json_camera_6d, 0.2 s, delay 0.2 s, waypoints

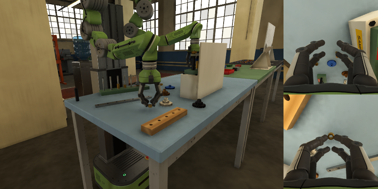R 37 34 695, 3 95 31, -100 4 -3, 14, tips 18 -14 147, 18 16 147, -18 10 145, -18 -10 145. L 376 -213 1134, 3 96 27, 39 24 -89, 30, tips 18 23 147, 18 -23 147, -18 -23 147, -18 23 147. Base. Camera 1118, -3 -96 -27
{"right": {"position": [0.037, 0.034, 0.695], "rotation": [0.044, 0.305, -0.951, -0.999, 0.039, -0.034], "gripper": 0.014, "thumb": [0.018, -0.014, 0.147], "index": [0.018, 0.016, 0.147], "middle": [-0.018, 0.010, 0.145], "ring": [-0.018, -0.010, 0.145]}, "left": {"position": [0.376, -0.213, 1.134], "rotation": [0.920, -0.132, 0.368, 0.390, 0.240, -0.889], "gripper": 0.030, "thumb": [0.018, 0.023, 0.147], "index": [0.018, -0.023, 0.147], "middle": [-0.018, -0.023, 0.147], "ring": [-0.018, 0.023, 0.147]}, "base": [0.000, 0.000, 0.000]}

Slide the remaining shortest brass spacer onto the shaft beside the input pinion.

{"right": {"position": [0.026, 0.011, 0.741], "rotation": [-0.137, 0.304, -0.943, -0.990, -0.010, 0.140], "gripper": 0.000, "thumb": [0.018, -0.010, 0.145], "index": [0.018, 0.011, 0.145], "middle": [-0.018, 0.009, 0.145], "ring": [-0.018, -0.010, 0.145]}, "left": {"position": [0.376, -0.212, 1.134], "rotation": [0.920, -0.132, 0.369, 0.390, 0.240, -0.889], "gripper": 0.030, "thumb": [0.018, 0.022, 0.147], "index": [0.018, -0.023, 0.147], "middle": [-0.018, -0.023, 0.147], "ring": [-0.018, 0.022, 0.147]}, "base": [0.000, 0.000, 0.000]}
